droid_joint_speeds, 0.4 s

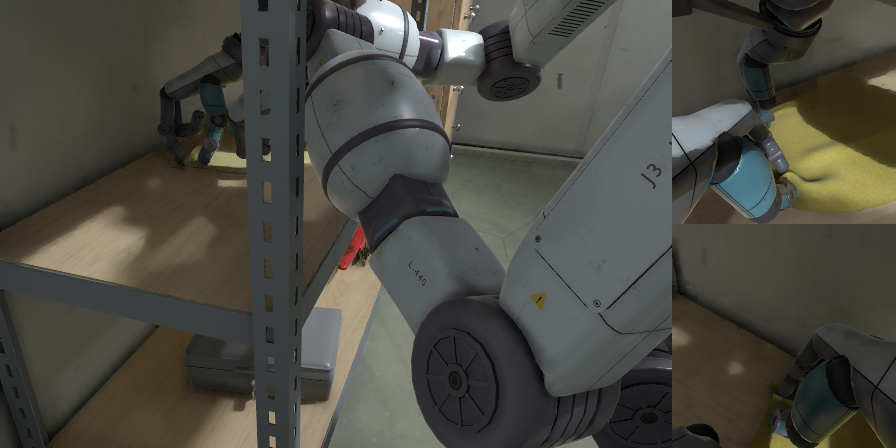R joints 67 41 -31 104 45 -63 29, 796 -196 468, -5 26 -96, 99 17 -1, 7, tips 23 38 152, 24 77 153, 8 54 84. L joints 61 1 -48 109 -6 -85 57, 660 -205 467, 0 -29 -96, -100 -3 1, 4, tips 23 -41 151, 24 -77 153, 9 -54 85. Torso joints 142. Camera 359 517 757, 22 -86 -45, -96 -27 4

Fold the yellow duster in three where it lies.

[0.00, 0.01, -0.01, 0.01, 0.00, -0.02, 0.01, 0.84, -0.003, -0.013, 0.003, -0.003, 0.012, 0.005, 0.000, 0.002, 0.012, 0.02, 0.00, 0.01, -0.02, 0.03, 0.01, -0.03, 0.83, -0.003, 0.015, 0.005, -0.001, -0.015, 0.005, 0.000, 0.000, 0.008, 0.000]
